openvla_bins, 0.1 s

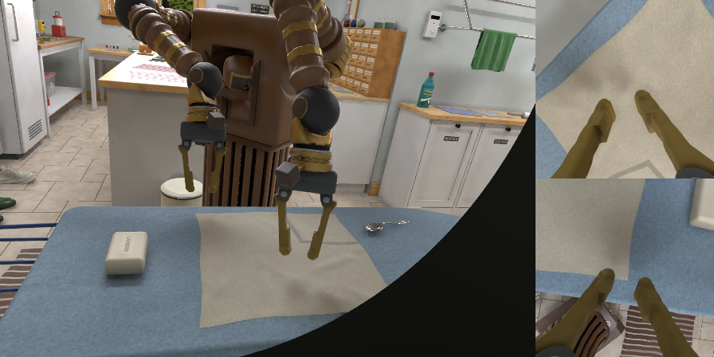R -131 13 716, -2 100 -6, -98 -3 -19, 26. L 50 106 561, -11 99 7, -98 -12 18, 26. Camera 1235, 12 -92 -37

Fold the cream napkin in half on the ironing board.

128 129 128 127 127 127 67 114 132 116 125 115 125 66
